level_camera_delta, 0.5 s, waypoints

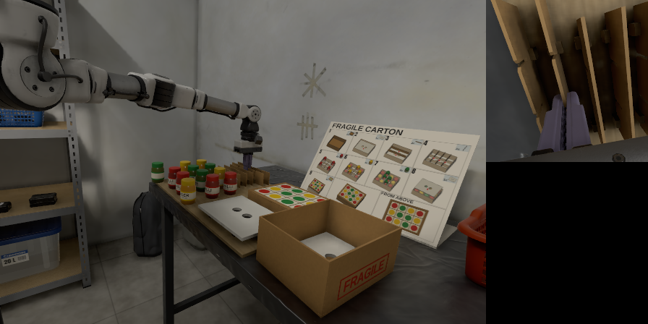R 30 249 970, 0 100 0, -80 0 -60, 2. Base. Camera 302, 1 22 98, 100 -6 0

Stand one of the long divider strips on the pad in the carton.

R502415493500503500498
